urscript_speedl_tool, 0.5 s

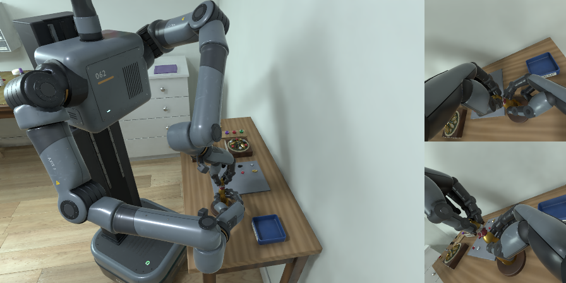R 34 603 527, -27 26 93, 96 0 28, 16, tips 17 29 123, 25 61 124, 6 62 124, -14 43 57. L 29 543 533, 0 100 -1, -86 0 -50, 5, tips 17 -35 123, 24 -57 124, 6 -56 125, -13 -40 61. Base. Camera 1441, 0 59 81, 100 0 0

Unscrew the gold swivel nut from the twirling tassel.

speedl(in_tool([0.000, 0.000, 0.000, 0.00, 0.00, 0.00]), a=5) # right
rq_move(252) # right
set_thumb([0.000, -0.002, 0.002]) # right
set_index([0.000, 0.000, 0.000]) # right
set_middle([0.000, -0.002, -0.002]) # right
set_ring([0.000, 0.000, 0.000]) # right
speedl(in_tool([0.000, -0.002, 0.000, 0.01, -0.01, -1.91]), a=5) # left
rq_move(255) # left
set_thumb([0.000, 0.000, 0.000]) # left
set_index([0.000, 0.000, 0.000]) # left
set_middle([0.000, 0.000, 0.000]) # left
set_ring([0.000, -0.002, -0.006]) # left
set_base([0.000, 0.000, 0.000])
